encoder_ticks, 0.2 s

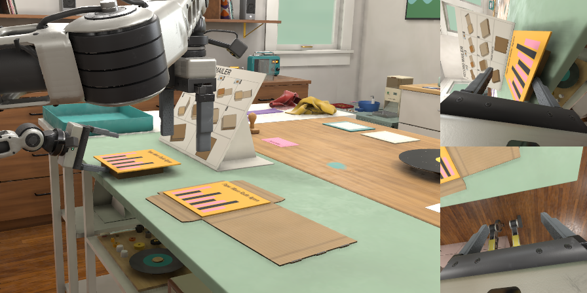R joints 98 41 -81 94 -83 104 -126, 465 -191 231, 0 0 -100, 0 -100 0, 110. L joints -1 34 6 99 33 -27 -88, 552 406 59, 96 2 -29, -29 0 -96, 84. Torso joints 380. Base. Camera 102 -888 402, 51 83 -23, 85 -52 2
3160,2518,1127,3115,1103,3228,612,110,2038,2434,2119,3172,2420,1742,1041,84,380,0,0,2048

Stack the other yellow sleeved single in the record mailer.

3160,2518,1128,3115,1103,3228,612,110,2038,2442,2126,3186,2422,1727,1049,44,380,0,0,2048
